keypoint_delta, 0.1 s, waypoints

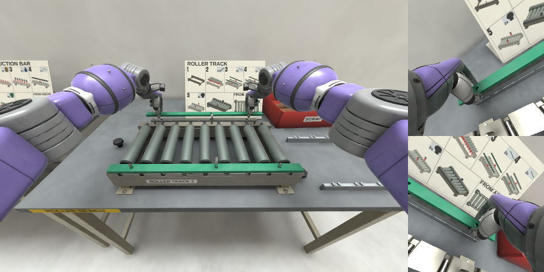R 209 320 573, 0 100 0, 0 0 100, 10, tips 15 31 124, 15 66 125, 6 45 63, -10 42 56. L -209 321 570, 0 100 0, 0 0 -100, 11, tips 15 -29 124, 15 -64 125, 6 -44 63, -10 -42 56. Base. Head 0 39. Camera 1204, 0 63 78, 100 0 0

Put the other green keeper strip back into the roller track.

R500481500500501510500501490t502516495i502484495m500500500r500500500 L499481500502501511502501490t501484495i502516495m500500500r500501500 E500499
